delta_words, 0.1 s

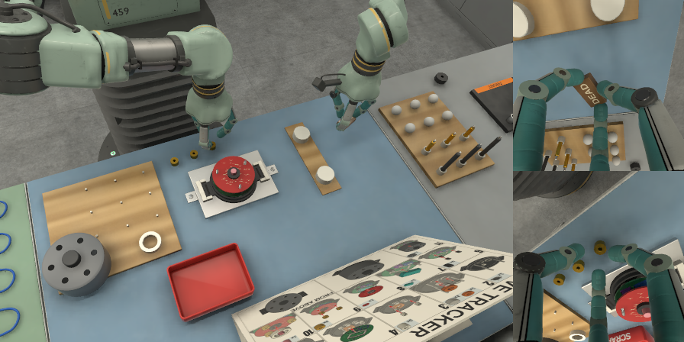R -47 673 489, 0 100 0, 75 0 -66, 30, tips 0 -27 147, 18 11 147, -18 11 147. L 255 640 538, 0 100 0, -70 1 72, 27, tips 0 7 146, 26 -12 148, -26 -11 148. Base. Camera 721, 7 86 51, 100 -8 0

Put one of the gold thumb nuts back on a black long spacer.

R down 2 near 1 tipaway 0 close 4t500504499i497498499m502498499 L right 0 close 15t500498499i479505492m522504492 B500500500
